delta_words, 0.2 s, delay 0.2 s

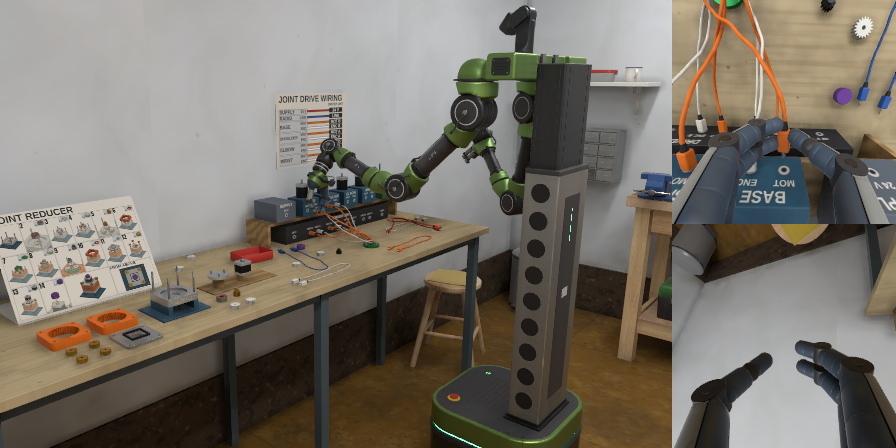R 626 352 2766, -23 60 77, -87 23 -44, 25, tips 0 -21 145, 12 20 146, -12 20 146. L -70 492 2273, 0 100 0, -72 0 -69, 6, tips 0 12 144, 12 -9 146, -12 -12 146. Base. Camera 1443, 0 24 97, 100 0 0

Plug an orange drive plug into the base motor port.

R right 1 close 1t500500500i500500500m500500500 L down 1 away 2 tipaway 0 close 6t500488495i500510495m500512495 B500500500
